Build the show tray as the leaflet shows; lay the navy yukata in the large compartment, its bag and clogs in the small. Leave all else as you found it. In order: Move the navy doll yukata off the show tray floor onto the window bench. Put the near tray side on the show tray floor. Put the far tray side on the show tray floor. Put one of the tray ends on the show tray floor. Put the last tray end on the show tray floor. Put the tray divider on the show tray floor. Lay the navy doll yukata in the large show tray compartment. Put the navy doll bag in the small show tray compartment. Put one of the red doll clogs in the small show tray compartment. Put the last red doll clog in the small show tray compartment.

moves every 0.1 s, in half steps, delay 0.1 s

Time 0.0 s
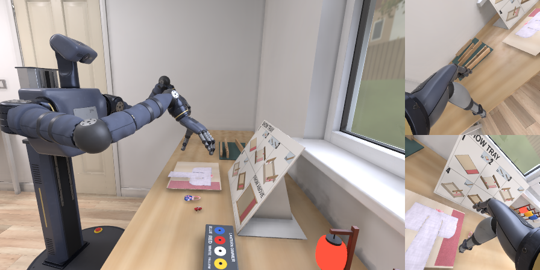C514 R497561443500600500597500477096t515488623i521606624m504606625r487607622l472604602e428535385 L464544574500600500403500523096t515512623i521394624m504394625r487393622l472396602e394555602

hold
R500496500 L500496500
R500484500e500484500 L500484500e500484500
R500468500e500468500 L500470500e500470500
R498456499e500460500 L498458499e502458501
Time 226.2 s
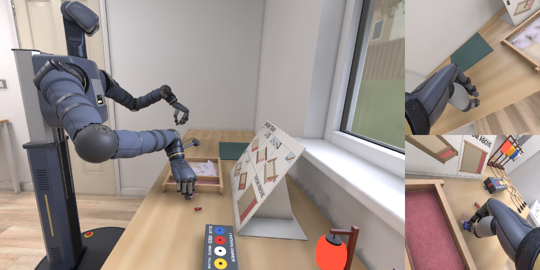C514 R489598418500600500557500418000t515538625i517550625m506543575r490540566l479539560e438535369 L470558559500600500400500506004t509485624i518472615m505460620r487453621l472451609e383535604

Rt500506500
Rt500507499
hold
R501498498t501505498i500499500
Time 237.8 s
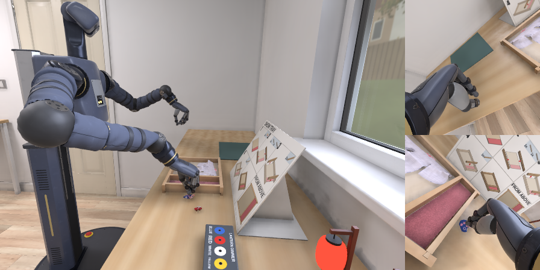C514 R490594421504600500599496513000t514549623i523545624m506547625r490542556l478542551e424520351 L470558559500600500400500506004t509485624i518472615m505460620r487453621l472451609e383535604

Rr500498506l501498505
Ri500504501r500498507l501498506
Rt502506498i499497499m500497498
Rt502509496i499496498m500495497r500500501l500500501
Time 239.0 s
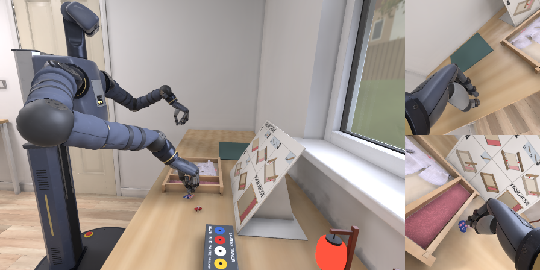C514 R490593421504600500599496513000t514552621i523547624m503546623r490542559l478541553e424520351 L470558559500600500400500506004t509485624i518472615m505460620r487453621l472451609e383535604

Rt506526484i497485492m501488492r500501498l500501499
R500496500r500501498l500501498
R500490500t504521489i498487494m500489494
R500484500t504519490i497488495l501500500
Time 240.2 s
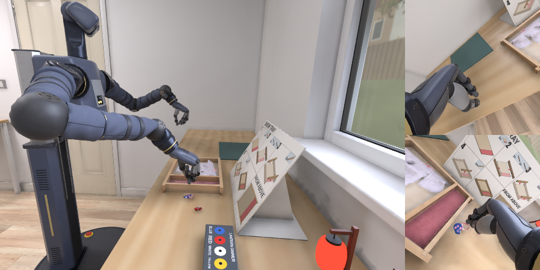C514 R490583421504600500599496513000t516553621i524549625m506547624r490542559l478540554e423516350 L470558559500600500400500506004t509485624i518472615m505460620r487453621l472451609e383535604

Rt502513493i497490495m500492495
Rt502511494i497491496m500493496l500500499
Rt500506497i497494497m499496498
Rl500500501
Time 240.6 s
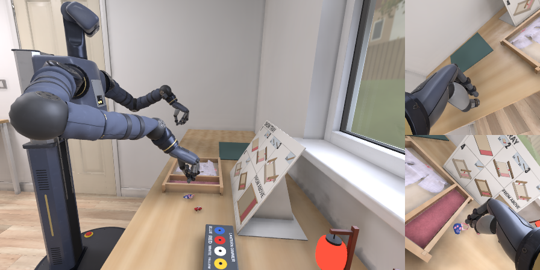C514 R490582421504600500599496513000t517553621i526549625m507546623r490542559l479540553e423516349 L470558559500600500400500506004t509485624i518472615m505460620r487453621l472451609e383535604

Rt500510495i496492496m499495497
Rt501514493i496490496m499493496l501500500
Rt501515492
Rt501513493i495491496r500500499
Rt500509496i496493497m499496498
Rr499500500
Rt501512494i496490496m499495498r500500501
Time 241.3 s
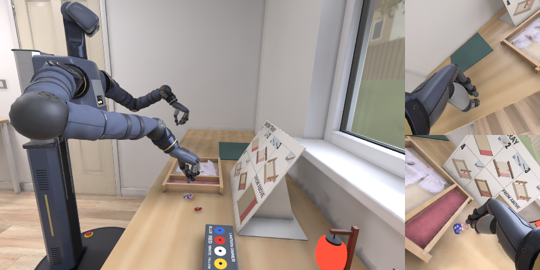C514 R490582421504600500599496513000t516554621i524549625m506545622r490542558l479540553e423516349 L470558559500600500400500506004t509485624i518472615m505460620r487453621l472451609e383535604

Rm500495497
Rr501500500
Rt503511494r500500499
Rt502509495i498491496m500497499
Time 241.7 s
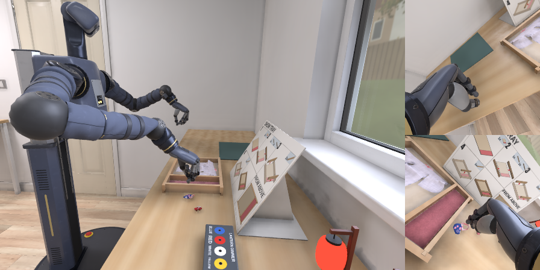C514 R490583421504600500599496513000t515554621i523550625m505544621r490542559l479540553e423516349 L470558559500600500400500506004t509485624i518472615m505460620r487453621l472451609e383535604

Ri498493497m500498500r499500500
Rt501505498i499498499m500500501
Rt500486504i501514503m501510504r500495507l501498502
Rt497461507i501538504m501531508r499500535l502495519
Rt499440504i498549501m500553507r496535560l500509545
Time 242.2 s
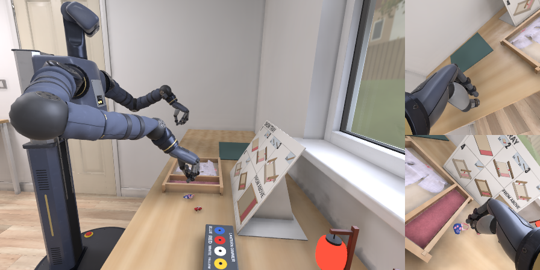C514 R490583421504600500599496513000t516554620i524553626m505544621r490538563l479539555e423516349 L470558559500600500400500506004t509485624i518472615m505460620r487453621l472451609e383535604

Rt496448503m500553504r495567552l494545551
Rt501469496i496517497m498531498r498563525l492565529
Rt501485497i498511497l494553503
Rm499507498r502511498l498522494
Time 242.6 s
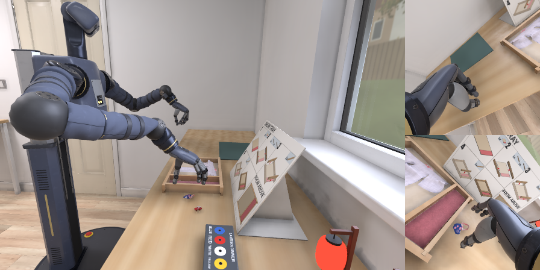C514 R490583421504600500599496513087t514497625i522598627m505599627r486596624l475578610e423516349 L470558559500600500400500506004t509485624i518472615m505460620r487453621l472451609e383535604

Rt500502500i500500499m499502498r501500499l500495502
R500502500t500511501i500489501m500492499r500490499l500493503
R499506502t500514501m500489500r500489500
R499512502t500512500i500492499m500488500r500489500l500491502
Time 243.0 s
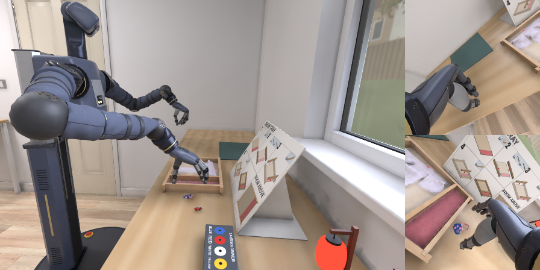C514 R490583421504600500599496513085t515497625i521595627m504599625r487598622l473593608e423516349 L470558559500600500400500506004t509485624i518472615m505460620r487453621l472451609e383535604

R497516501t500510500i500493499m500488500r500488500l500484501
R497520501t500511500i500491500m500488500r500488500l500485501
R497522501501500498500t500511500i500489500m500488500r500488500l500489500
R497524501t500510500i500489500m500488500r500488500l500488500
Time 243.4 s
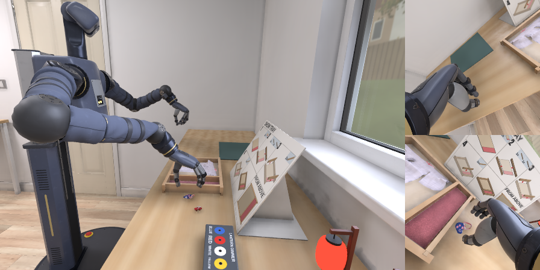C514 R490587421504600500599496513058t515511625i521585626m504584626r487584622l473577609e423517350 L470558559500600500400500506004t509485624i518472615m505460620r487453621l472451609e383535604

R497524501t500509500i500489500m500488500r500488500l500489500
R497524501t500509500i500488500m500488500r500488500l500495500
R497524501t500510500i500487500m500488500r500489500l500498500
R497522501t500510500i500493500m500494500r500494500l500499500
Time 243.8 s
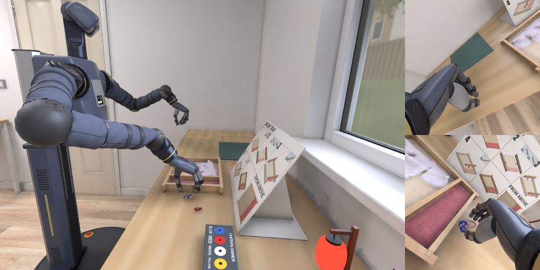C514 R489592421505600500599495513031t515523625i521570626m504569626r487568622l472566609e423520351 L470558559500600500400500506004t509485624i518472615m505460620r487453621l472451609e383535604

R499518502t500505500i500495500m500496500r500496500
R499512502t500502499i500497499m500498499r500494500l500495500
R500508500t500501500m500499500r500497500l500497500
Rt500501500i500499500r500501500l500501500
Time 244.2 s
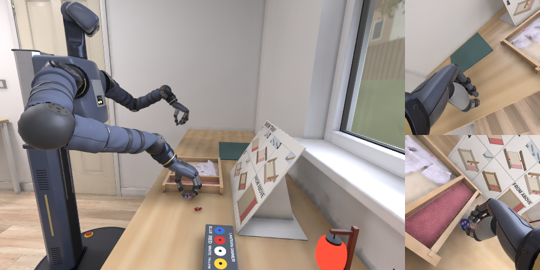C514 R489595421505600500599495513018t515530624i521562625m504563625r487561622l472563609e424522352 L470558559500600500400500506004t509485624i518472615m505460620r487453621l472451609e383535604

hold
hold
hold
R501496503500510500500
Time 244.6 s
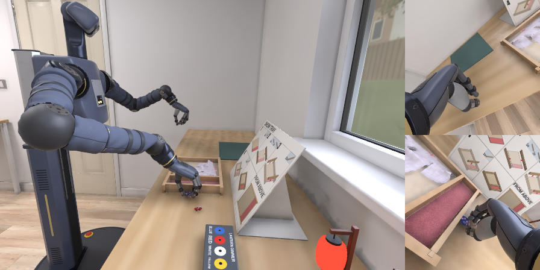C514 R489596421505600500599495513017t515531625i521562626m504563626r487563622l472565609e424522352 L470558559500600500400500506004t509485624i518472615m505460620r487453621l472451609e383535604

R502492505500520500500e514504509
R504494508500524500500
R505496510500526500500
R503502510500524500500
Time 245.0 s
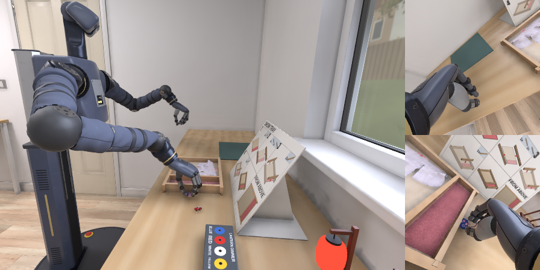C514 R490595423505600500600495499017t515531625i521562626m504563626r487563622l472565609e426523353 L470558559500600500400500506004t509485624i518472615m505460620r487453621l472451609e383535604

R504506508498518499500
R502508501498510499500
R500508500500504500500
R501506498
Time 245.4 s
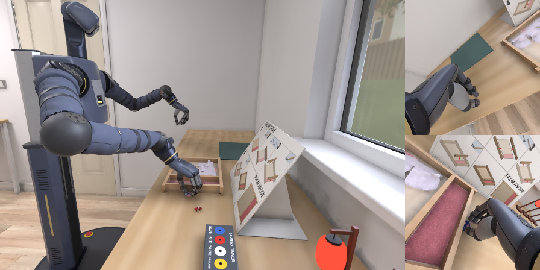C514 R490596424505600499599495488017t515531625i521562626m504563626r487563622l472565609e429527357 L470558559500600500400500506004t509485624i518472615m505460620r487453621l472451609e383535604

R500502500
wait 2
R498502499
R498506499
R498508499
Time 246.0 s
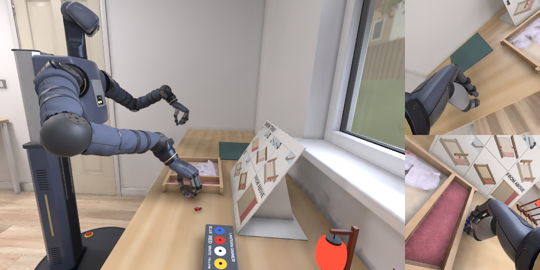C514 R490597424505600499599495487017t515531625i521562626m504563626r487563622l472565609e429527357 L470558559500600500400500506004t509485624i518472615m505460620r487453621l472451609e383535604

R497508501
R497506501
R498506499
hold
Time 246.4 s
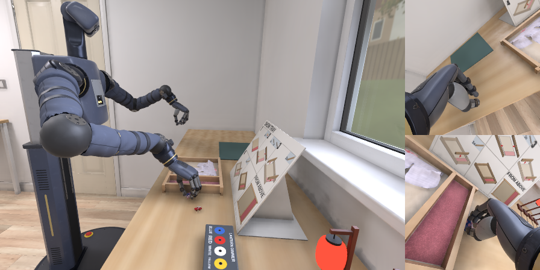C514 R490598424505600499599495487016t514532624i521562626m504563626r487563622l472565609e429528357 L470558559500600500400500506004t509485624i518472615m505460620r487453621l472451609e383535604

hold
R500504500
Rt501499500
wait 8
Rt501504501i500494500m500494500r500494500l500494500
hold
Rt501505500i500493500m500494500r500494500l501494500
R501504498t501507499i500493499m500494499r500494499l501494500
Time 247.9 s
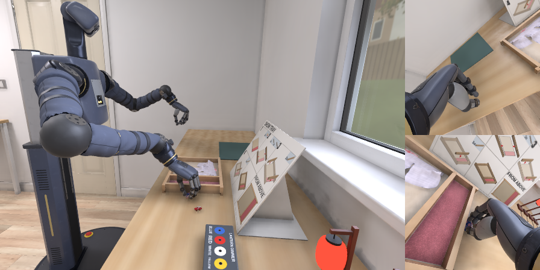C514 R490598424505600499599495487011t514533625i521558626m504559626r487559622l472561609e429528357 L470558559500600500400500506004t509485624i518472615m505460620r487453621l472451609e383535604

Rt500508499i500493499m500494499r500494500l500494500
Ri500494499m500494499r500494500l500494500
Rt500505500i500495499m500495500r500495500l500494500
Rt500506500i500496499m500496500r500495500
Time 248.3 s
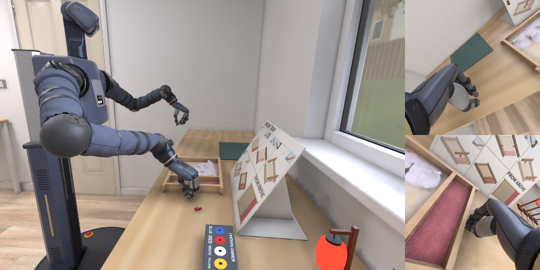C514 R490598424505600499599495487000t515539625i521551625m504552625r487552622l472553610e429528357 L470558559500600500400500506004t509485624i518472615m505460620r487453621l472451609e383535604

Rt500507500m500496500
Rt500507499
Rt502516494i499493498m500495498
Rt503531487i498484493m501490495
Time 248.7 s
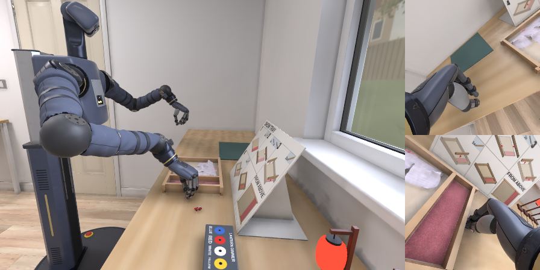C514 R490598424505600499599495487000t515541626i521550625m504550626r487547622l472549610e429528357 L470558559500600500400500506004t509485624i518472615m505460620r487453621l472451609e383535604

Rt505540479i497478489m502487493
Ri497478489
Rm502491495
hold
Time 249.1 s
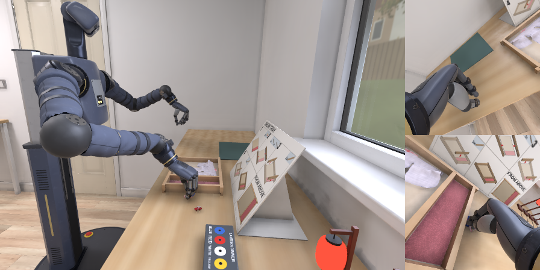C514 R490598424505600499599495487000t512552622i521548625m503545624r487547622l472549610e429528357 L470558559500600500400500506004t509485624i518472615m505460620r487453621l472451609e383535604

R500498500t507530483
R500494500t507529483
R501490498
R501488498
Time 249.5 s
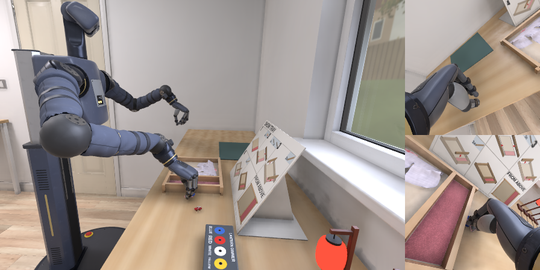C514 R490598424505600499599495487000t512554622i522548625m503544624r487547622l472549610e429527357 L470558559500600500400500506004t509485624i518472615m505460620r487453621l472451609e383535604

R499486497
R499482496
R501480496
R501480496
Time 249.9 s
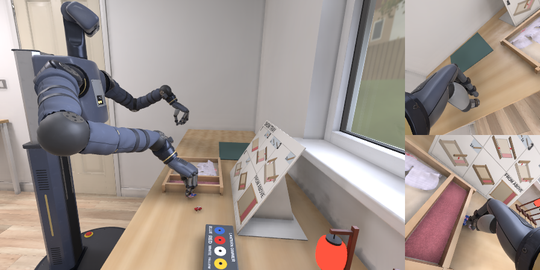C514 R490594423505600499599495487000t512555622i522548625m504542623r487547622l472549610e428526356 L470558559500600500400500506004t509485624i518472615m505460620r487453621l472451609e383535604

R499480496m501497498
R499480496t503488504i499503501m500510504r500504500l500503500
R499480496l500504500
R499482496t503489503
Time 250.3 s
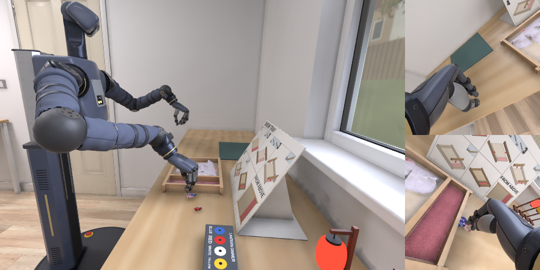C514 R490590422505600499599495487000t512555621i522549625m504540622r487548622l472550609e427524355 L470558559500600500400500506004t509485624i518472615m505460620r487453621l472451609e383535604

R499484497m499510504
R499488497
R499492497t502496501i499497498m499509504
Rt503501500i499494498m499507504
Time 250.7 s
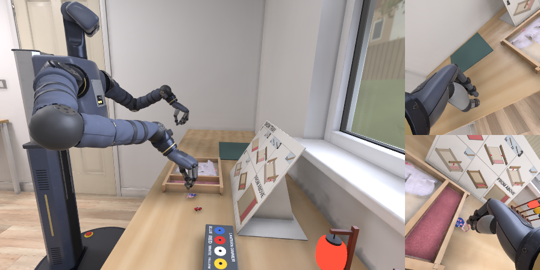C514 R490587422505600499599495487000t513553621i521550626m505541620r487551622l472553610e427522354 L470558559500600500400500506004t509485624i518472615m505460620r487453621l472451609e383535604

Rt504507496i499492496m500505503
Rt504510495i499491496
Rt503505498i499493497m500506504
Rt504514493i498489495m500503502
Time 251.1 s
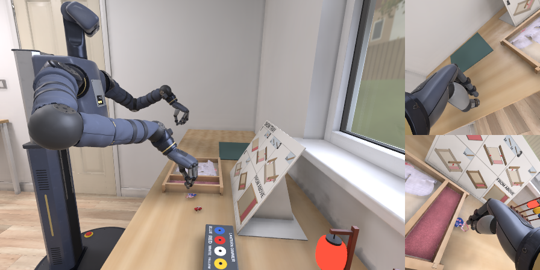C514 R490586421505600499599495487000t513554621i522548625m505541620r487551622l472553610e427522354 L470558559500600500400500506004t509485624i518472615m505460620r487453621l472451609e383535604

Rt504513493
Rt504510495i498491496m500504503
Rt504511495i499490496
Rt505511494i499489495
Rt504509496i499491496
Rt504506497i499492497m499506504
Rt504509495i500491496m500505503
Rt504507497i500492497
Rt504506497m500506503
Rt504511495i498491496m500504503
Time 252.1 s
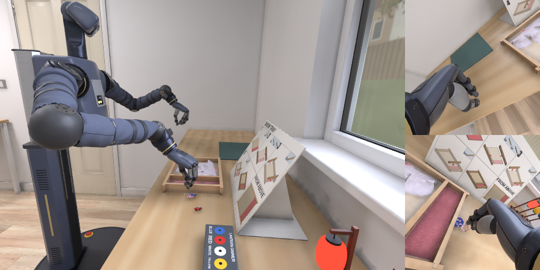C514 R490586421505600499599495487000t513554620i522548625m505541620r487551622l472553610e427522354 L470558559500600500400500506004t509485624i518472615m505460620r487453621l472451609e383535604

Rt504510495
hold
Rt504509496i498492496m499505503
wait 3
Rt504508496
Rm500504503
hold
Rt504509495i498491496
Rt504510495
Rt504511494i498490495
Rt504512493m500504502
Ri498489495
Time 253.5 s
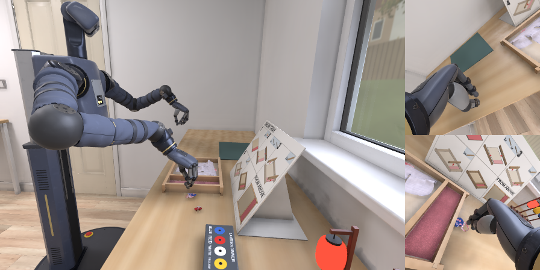C514 R490586421505600499599495487000t513555620i521548624m505541620r487551622l472553610e427522354 L470558559500600500400500506004t509485624i518472615m505460620r487453621l472451609e383535604

Rt505516491i498488494m500503502
Rt506520488i499485493m500502502
hold
Rt504515491i496490495
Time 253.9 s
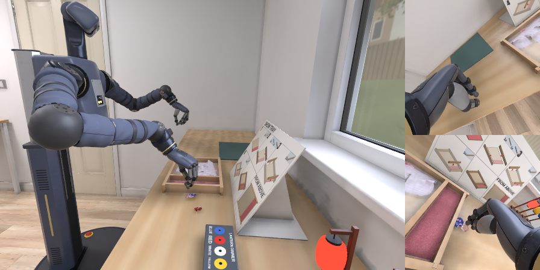C514 R490586421505600499599495487000t515557619i524545623m505541620r487551622l472553610e427522354 L470558559500600500400500506004t509485624i518472615m505460620r487453621l472451609e383535604

Rt504514492m500502502
hold
Rt506516491i499488494
Rt506516491
hold
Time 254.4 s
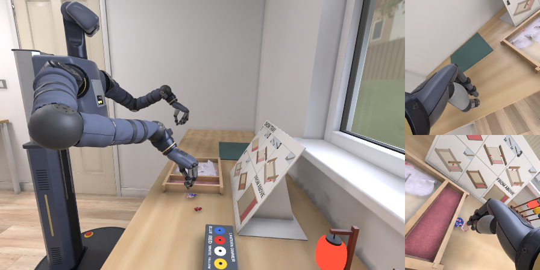C514 R490586421505600499599495487000t513556619i520546624m505540619r487551622l472553610e427522354 L470558559500600500400500506004t509485624i518472615m505460620r487453621l472451609e383535604

Rt505515492i498489495
Rt505514492
Rt505513492i498490495
Rt504511494i498490495m500504503
Rt505512493
Rt505516491i499488494m500503502
Rt506518490i500487494
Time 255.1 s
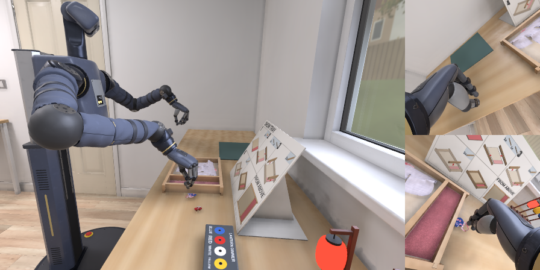C514 R490586421505600499599495487000t512557619i520546624m505540618r487551622l472553610e427522354 L470558559500600500400500506004t509485624i518472615m505460620r487453621l472451609e383535604

Rt507518489
Rt506516490i499488494
Rt505514492i499489494m500504503
Rt505515492m500503503
Rt505517490i497489494m500502502
hold
Rt504515491i497489495
hold
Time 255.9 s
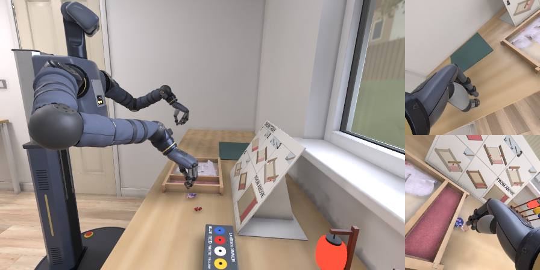C514 R490586421505600499599495487000t514558619i522546624m505540619r487551622l472553610e427522354 L470558559500600500400500506004t509485624i518472615m505460620r487453621l472451609e383535604

Rt505514491
Rt504512493i498490495m500503502
hold
Rt504513492i497490495
Rt504515491i496490495m500502502
Rt504515491i496490495
Ri495491495
Rt503512493i496491496
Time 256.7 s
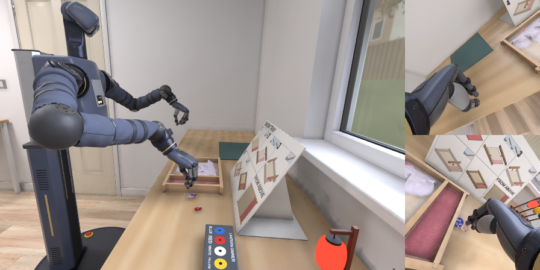C514 R490586421505600499599495487000t514559618i522545623m505541620r487551622l472553610e427522354 L470558559500600500400500506004t509485624i518472615m505460620r487453621l472451609e383535604

Rt504513492i497489494
Rt504510494i498492496m500502501
Rt502492504i498508503m500497493r501496496l501499499
Rt499466510i498534507m501494476r503485480l506490491
Rt499439507i495551502m501499462r503484460l510482473
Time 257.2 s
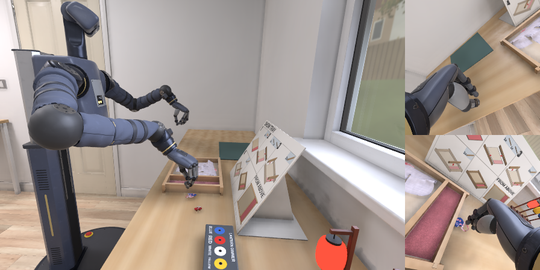C514 R490586421505600499599495487000t515558618i524547624m505541618r488550621l473553609e427522354 L470558559500600500400500506004t509485624i518472615m505460620r487453621l472451609e383535604

Rt500436504i493551497m501505464r501495453l506487459
Rt497453498i495527496r500503470l501497465
Rt501478496i496516496r500504488l499504479
Rm500501498r500501498l499503492
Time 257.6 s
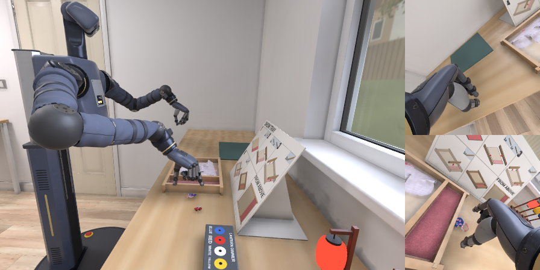C514 R490586421505600499599495487061t514495625i517597626m506543576r490538570l480537565e427522354 L470558559500600500400500506004t509485624i518472615m505460620r487453621l472451609e383535604

hold
Rt500505501i499495500r499502498l500500498
R501502498t500514501i500488501
R501506496t500515501i500489500
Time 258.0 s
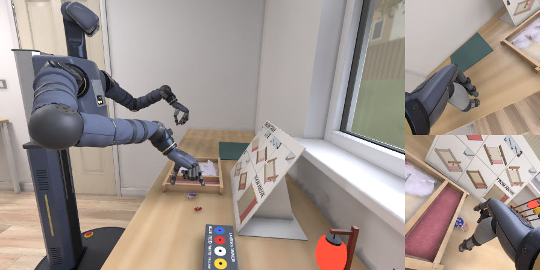C514 R490586421505600499599495487064t516491624i515598626m506543574r490539567l479539560e427522354 L470558559500600500400500506004t509485624i518472615m505460620r487453621l472451609e383535604

R502510494501502503500t499512500r500501499
R502512494t500512500i500493499
R502514494501502504500t500513500i500489500
R503518492501502504500t500512500i500488500
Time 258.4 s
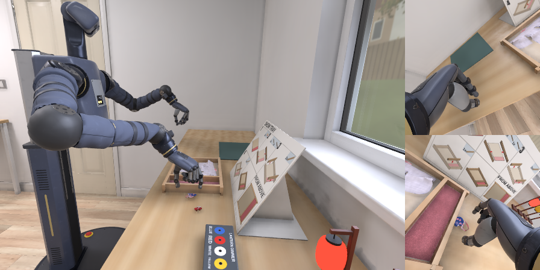C514 R490589420503600499599497486041t515509625i515586625m506543574r490540566l479539560e426522354 L470558559500600500400500506004t509485624i518472615m505460620r487453621l472451609e383535604

R503518491501504504500t500510500i500488500
R503518491t500503500i500495500
R502520494t500497500i500499500
R501522498499500502500t500502500i500498500
